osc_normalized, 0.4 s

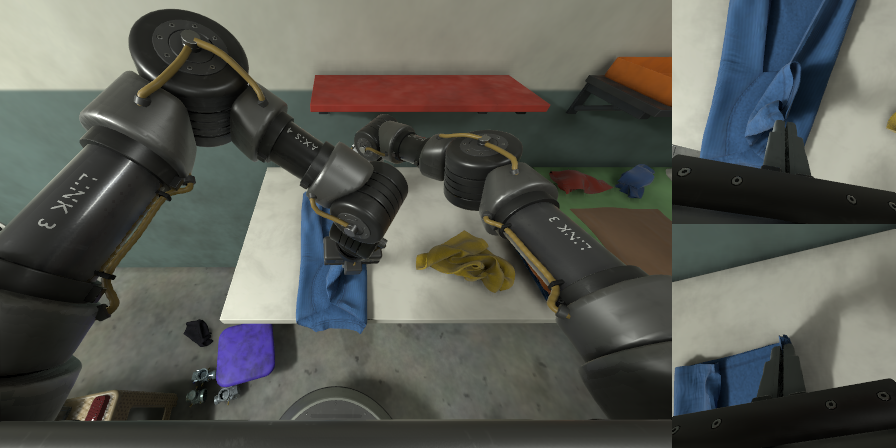R 776 -74 868, 54 2 -84, 4 -100 -1, 2. L 435 -28 905, 30 4 -95, 5 -100 -3, 2. Base. Head 0 49. Camera 129 0 1392, 66 0 -75, 0 -100 0

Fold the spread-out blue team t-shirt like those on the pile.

[0.001, -0.058, 0.005, 0.000, 0.000, 0.000, 0.99, -0.016, -0.174, 0.131, -0.027, -0.049, -0.049, 0.99, 0.000, 0.000, 0.000, 0.000, 0.000]
